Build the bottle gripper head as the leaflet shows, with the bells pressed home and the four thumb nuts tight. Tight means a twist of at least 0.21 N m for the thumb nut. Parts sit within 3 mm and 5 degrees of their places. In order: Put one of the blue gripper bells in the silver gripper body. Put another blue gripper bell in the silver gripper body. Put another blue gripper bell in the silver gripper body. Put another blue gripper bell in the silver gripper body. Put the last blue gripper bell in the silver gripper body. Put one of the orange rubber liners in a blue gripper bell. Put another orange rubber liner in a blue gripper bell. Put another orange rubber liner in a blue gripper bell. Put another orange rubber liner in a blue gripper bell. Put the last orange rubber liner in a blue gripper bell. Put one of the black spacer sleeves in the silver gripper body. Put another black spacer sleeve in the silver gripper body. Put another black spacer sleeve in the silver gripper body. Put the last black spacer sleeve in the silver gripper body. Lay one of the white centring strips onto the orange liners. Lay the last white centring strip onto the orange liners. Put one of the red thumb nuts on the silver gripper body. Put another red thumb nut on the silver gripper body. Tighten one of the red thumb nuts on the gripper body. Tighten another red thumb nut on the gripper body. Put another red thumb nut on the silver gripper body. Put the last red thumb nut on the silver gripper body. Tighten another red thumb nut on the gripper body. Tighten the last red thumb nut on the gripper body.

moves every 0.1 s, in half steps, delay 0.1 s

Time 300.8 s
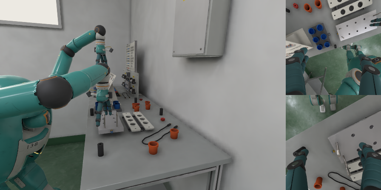C513 R453572428500600500510500599126t500425646i512574647m488574647e437525356 L429513509500600499491499400126t500575645i512426647m488426647e366488529

hold
R500492500e501506503 L498492499e506504511
R500474500499500497500e499510506 L496476500501500498500e516502527
R499454502e493498510 L495458502499500497500e513486528
R497446501501500498500e488486512 L495448502499500497500e506466516
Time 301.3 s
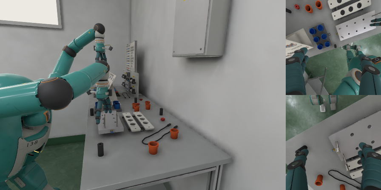C513 R453567428501600499510500600126t500425646i512574647m488574647e437526356 L429509509501600500490500400126t500575645i512426647m488426647e367488532

R498448499e483482512 L496448500e502456505
R500456500e481482513 L500456500e499454502
R502472501e478488514 L504472500499500502500e495452497
R503496499499500502500e482506511 L510492498500500504500e499464497
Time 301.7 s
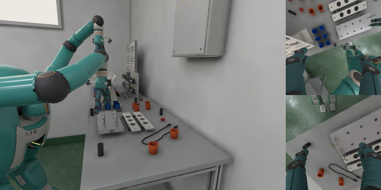C513 R453556428502600500510500600126t500425646i512574647m488574647e434522359 L428498509502600499491500400126t500575645i512426647m488426647e368479534

R503510499500500504500e492518507 L510504498
L506506501
R500500500
hold
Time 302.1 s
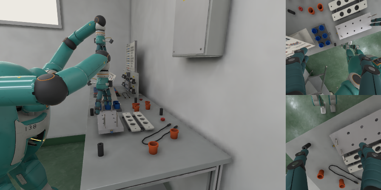C513 R453558428499600500510500600126t500425646i512574647m488574647e431524361 L430499509499600500491500400126t500575645i512426647m488426647e368474533

hold
L500500500
L501502503500496500500
L498506508500490500500
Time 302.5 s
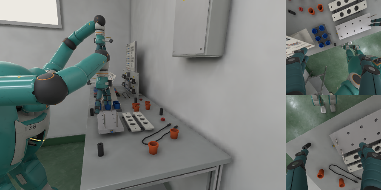C513 R453557428500600500510500600126t500425646i512574647m488574647e431524361 L430499509500600500491500400126t500575645i512426647m488426647e368475534

L496508514501482498500
L494512517501476498500e487508509
L495518520501472498500e484510510
L496524522501466498500e486516516
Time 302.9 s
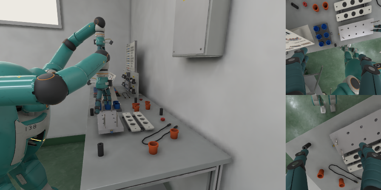C513 R453557428500600500510500600126t500425646i512574647m488574647e431524361 L429501512501600500506500400126t500575645i512426647m488426647e367476535

L495530524499462497500e486520520
L495534524498460499500
L496538522498456499500
L498542519500454500500e491526520
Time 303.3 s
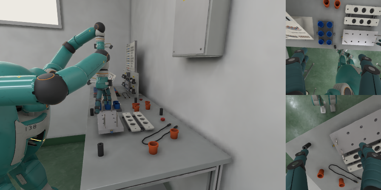C513 R453557428500600500510500600126t500425646i512574647m488574647e432524361 L428509518502600499540499408126t500575645i512426647m488426647e363482541

L498546514499454502500e494528522
L500550509497454501500e496530522
L502550505498454499500e499532522
L503552499499456502500e505532518
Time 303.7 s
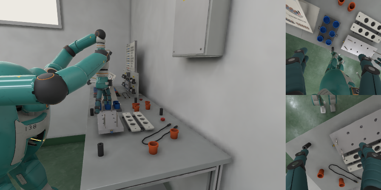C513 R453557428500600500510500600126t500425646i512574647m488574647e431523361 L428520520502600499569498428126t500575645i512426647m488426647e362489545

L503552493499458502500e509530515
L504548486499460502500e511528514
L504546482499462502500e514526513
L505544480499466502500e516524512
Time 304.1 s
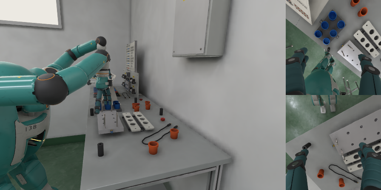C513 R453557428500600500510500600126t500425646i512574647m488574647e432524361 L429530518501600498586498450126t500575645i512426647m488426647e363494548

L504538478502470501500e516518508
L504534478502474501500e515516505
L502530477500476500500e514514504
L501524478500480500500e512510503
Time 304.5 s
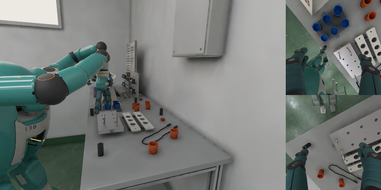C513 R453557428500600500510500600126t500425646i512574647m488574647e432524361 L430539513500600499596500472126t500575645i512426647m488426647e367499550

L499520482502484501500e512508503
L500516487502488501500e511506501
L501510489501490498500e506504501
L501506494500494500500
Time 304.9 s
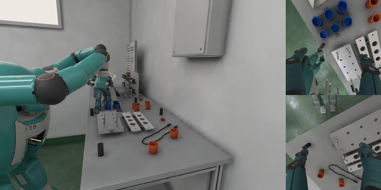C513 R453557428500600500510500600126t500425646i512574647m488574647e431524361 L430543510500600500598500482126t500575645i512426647m488426647e369500550

L499502497500498500500
hold
L500500500
hold
Lt500499500i500501500m500501500
L511506490500484500500t500491500i500509500m500509500
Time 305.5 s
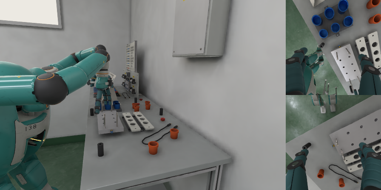C513 R453557428500600500510500600126t500425646i512574647m488574647e431524361 L430543509500600500599500484126t500575645i512426647m488426647e370500551

L529518471499460502500t500488500i500512500m500512500
L546530457499440502500t500489500i500511500m500511500
L557536447499426502500t500492500i500511500m500511500
L560538442499420502500t500493500i500511500m500511500
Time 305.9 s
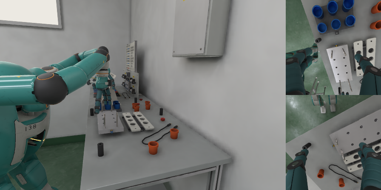C513 R453557428500600500510500600126t500425646i512574647m488574647e431524361 L437548503499600499598502518107t500563646i512439647m488439647e383502549

L560540442500416500500t500494500i500511500m500511500
L553536447500424500500t500494500i500511500m500511500
L543528458498438499500t500494500i500511500m500511500
L528518473498460499500t500493500i500511500m500511500
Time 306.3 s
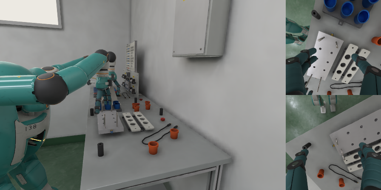C513 R453557428500600500510500600126t500425646i512574647m488574647e431524361 L448555492498600499576503565089t500556646i512450647m488450647e397505544

Lt500492500i500510500m500510500
Lt500491500i500505500m500505500
Lt500491500i500504500m500504500
Lt500491500
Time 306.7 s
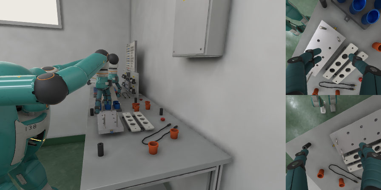C513 R453557428500600500510500600126t500425646i512574647m488574647e431523361 L452557488498600498563503577068t500547646i512462647m488462647e401507542

Lt500500499i500504499m500504499 B501500504
Lt500490498i500511498m500511498 B505500515
Lt500497500i500502500m500502500 B511501531
Lt500486498i500507499m500507499 B516501547
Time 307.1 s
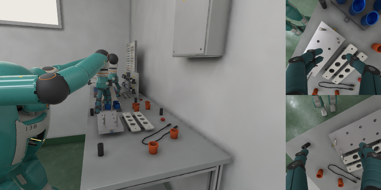C513 R453557429500600500508500600126t500425646i512574647m488574647e433524362 L451557490498600497562503578057t500540645i512467646m488467646e399507544

Lt500501501i500495501m500495501 B520502559
B522502565
Li500494501m500494501 B523502567
B522502566
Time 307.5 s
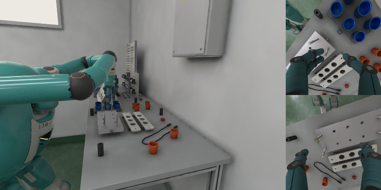C513 R458557448500600500491500600126t500425646i512574647m488574647e449524379 L446557508499600497548503588051t500535646i512467646m488467646e386507551

B520502560
L500500500 B517502550
B512501536
B507501520
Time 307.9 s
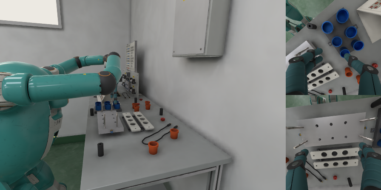C513 R460557469500600500473500596126t500425646i512574647m488574647e464523399 L437557526499600497531503595056t500537646i512464647m488464647e369507557

hold
hold
hold
hold
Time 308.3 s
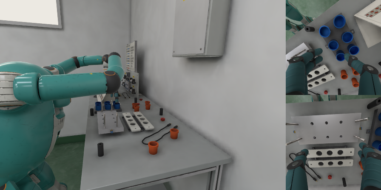C513 R459557473500600500470500595126t500425646i512574647m488574647e466523403 L434557529499600497528503596056t500537646i512464647m488464647e366507558

hold
L501528499
L500554497
L499560496
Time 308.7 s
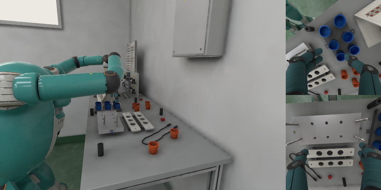C513 R459557473500600500470500595126t500425646i512574647m488574647e466523403 L435560529499600497528503596056t500537646i512464647m488464647e366507558

L499550496
L500530497
hold
hold
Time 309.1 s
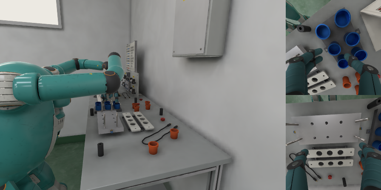C513 R459557473500600500470500595126t500425646i512574647m488574647e466524403 L434570528499600497528503596056t500537646i512464647m488464647e367510559

hold
L500516503
L501530504499500501500
L501536501
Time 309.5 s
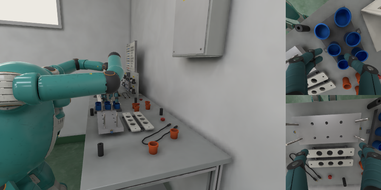C513 R459557473500600500470500595126t500425646i512574647m488574647e466524403 L435573528499600497527504596056t500537646i512464647m488464647e367511559

L501536501499500499500
L500534503
L499530501
L500530500
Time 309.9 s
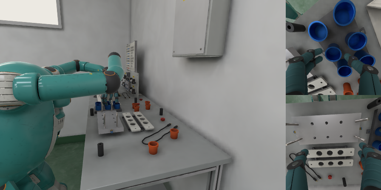C513 R459557473500600500470500595126t500425646i512574647m488574647e466524403 L435580529499600496527504596056t500537646i512464647m488464647e367513560

L500530500t500495500i500504500m500504500
L500518500t500488500i500512500m500512500
L501506499500502500500t500492498i500506499m500506499
Lt500497500i500503500m500503500
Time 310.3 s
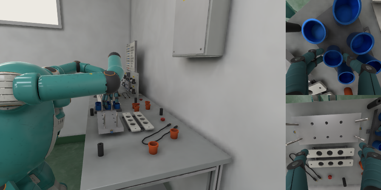C513 R459557473500600500470500595126t500425646i512574647m488574647e466523403 L435585529499600496528504596042t500530646i512471647m488471647e368515560

L500500500500500500500t500493498i500505499m500505499
Lt500481495i500514497m500514497
Lt500471489i500522493m500522493
Lt500470487i500524492m500524492
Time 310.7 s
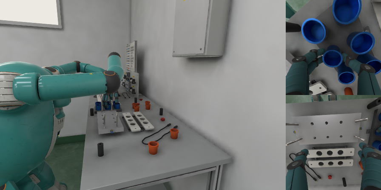C513 R459557473500600500470500595126t500425646i512574647m488574647e466524403 L435585529499600496528504596039t500528645i512472647m488472647e368515560

Lt500470487i500525492m500524492
R502500496500498500500t500504500i500496500m500496500 L500494500t500471488
R517506474500492500500t500512500i500488500m500488500e514490468 L500468497
R535512450500486500500e523476436 L502438493
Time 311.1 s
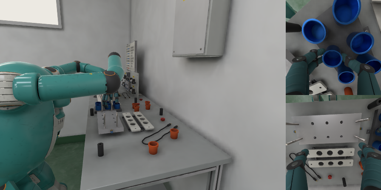C513 R461558471500600500467500594122t500430646i512568647m488568647e467523401 L435582529499600496528504596038t500527645i512472646m488472646e367515560

R549514429501480501500t500510499i500490499m500490499e527468414 L511420474500502500500
R557516420501476501500t500507499i500489499m500489499e522462402 L520416453500504500500e533476489
R558522415501476501500t500506500i500489500m500489500e516476405 L525426438499508501500
R558516415500476500500t500506500i500488500m500488500e511496410 L529428431500508500500
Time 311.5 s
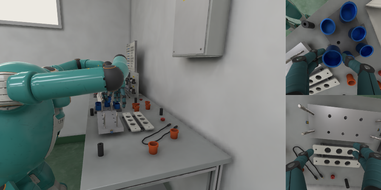C513 R471561457500600500454499589098t500441645i512556646m488556646e472517386 L438567521500600496530504595038t500527645i512472646m488472646e371511558

R558520415500476500500t500506500i500487500m500487500e507512415 L531432427500508500500
R558520415501476501500t500507500i500488500m500488500 L531434424500508500500
R558518415501476501500t500508500i500488500m500488500 L530442419500510500500
R557518417500474500500t500509500i500495500m500495500 L533460417500510500500
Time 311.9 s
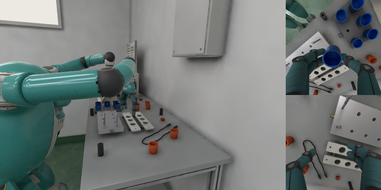C513 R486565436498600502436498577074t500449646i512540647m488540647e474519362 L445551503499600496538504593038t500527645i512472646m488472646e389506552

R558518418500474500500t500509500i500495500m500495500 L531496418500510500500
R560518417500476500500t500509500 L530532422500510500500
R558518415500476500500t500505500i500499500m500499500e488504441 L525564438499508501500
R558518415500476500500t500506499i500493499m500493499e484502447 L518584454
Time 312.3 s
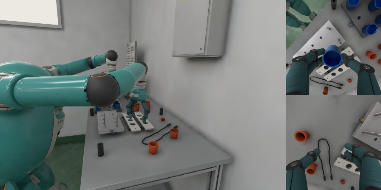C513 R497569420498600502424497565060t500459646i512536647m488536647e472522352 L451554488498600496544504590038t500527645i512472646m488472646e401507545

R558520418500476500500t500503500i500499500m500499500e485504454 L510582469499504499500
R557516420500476500500t500507499i500495499m500495499 L505564482
R548518430500478500500t500502500i500502500m500502500 L502538493
R538510447501484499500
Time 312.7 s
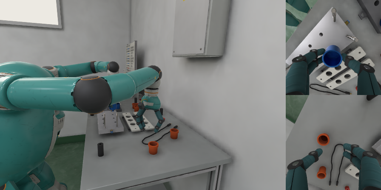C513 R510573402497600501414496551051t500464645i512532646m488532646e469522341 L454570482498600496545504589038t500527645i512472646m488472646e408515542

R520506471500492500500i500503501m500503501
hold
R500500500
R500500500499500499500
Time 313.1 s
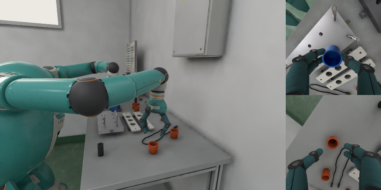C513 R514574396496600502411496546054t500464645i512535647m488535647e468523338 L454570482499600496545504589038t500527645i512472646m488472646e408515542

hold
L499502499
L496512501
L494522503
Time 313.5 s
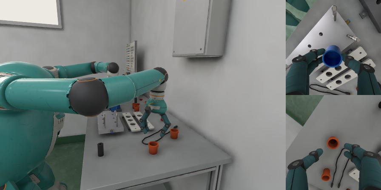C513 R514574396497600501411497546054t500464645i512535647m488535647e468523338 L453571482499600496546504589038t500527645i512472646m488472646e408516542

L497522503
L499516501
L500514500
L500514500
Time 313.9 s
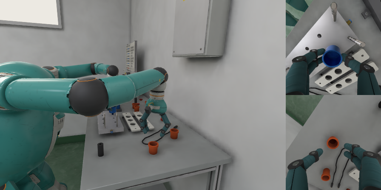C513 R514574396497600501411497546054t500464645i512535647m488535647e468523338 L453575482499600496545504589038t500527645i512472646m488472646e407518543

hold
hold
hold
L500516500
L499526499
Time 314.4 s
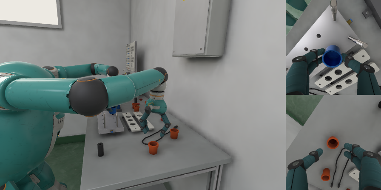C513 R514574396497600501411497546054t500464645i512535647m488535647e468523338 L453576482499600496545504589038t500527645i512472646m488472646e407518543

L497530500
L497534500
L500530500
hold
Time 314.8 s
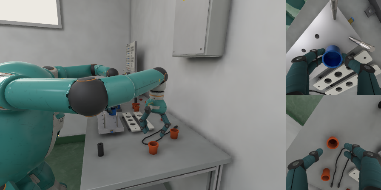C513 R514574396497600501411497546054t500464645i512535647m488535647e468523338 L453579482499600496545504589037t500527645i512472646m488473646e407520543

L497516500
L497508500
L499502501
L500494500
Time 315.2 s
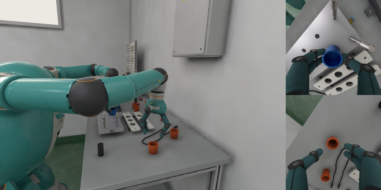C513 R514575396497600501411497546054t500464645i512535647m488535647e468523338 L453579482499600496545505589037t500527645i512472646m488473646e408520543

hold
hold
hold
hold
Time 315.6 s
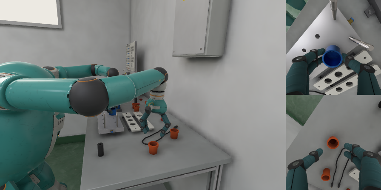C513 R514574396497600501411497546054t500464645i512535647m488535647e468523338 L453579482498600496545505589037t500527645i512472646m488473646e408520543

L500500500
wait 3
L499496499t500474490i500521494m500520494
L499496499500502500500t500489497i500509498m500509498
Lt500501500i500499500m500499500
